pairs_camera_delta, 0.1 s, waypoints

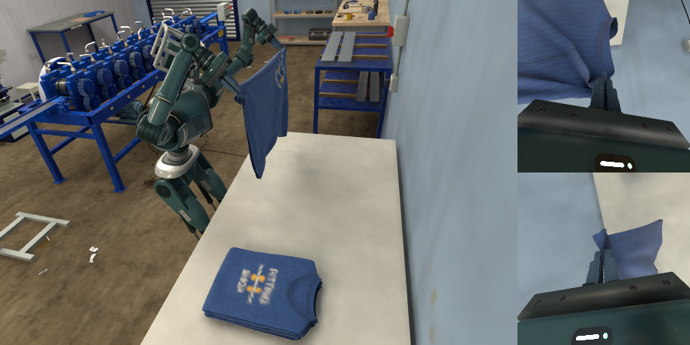R -70 -277 1128, 73 65 23, -63 50 59, 5. L 109 -606 1636, 73 65 22, 47 -71 53, 3. Base. Camera 1817, -7 -81 -58

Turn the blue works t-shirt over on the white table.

R: position x=+25 y=+7 z=-6 rotation rx=-0.5 ry=-0.5 rz=-0.2 grip=-5 | L: position x=+25 y=+1 z=-4 rotation rx=+0.0 ry=+0.0 rz=-0.1 grip=-3 | base forward=+0 left=+0 turn_left=+0.0
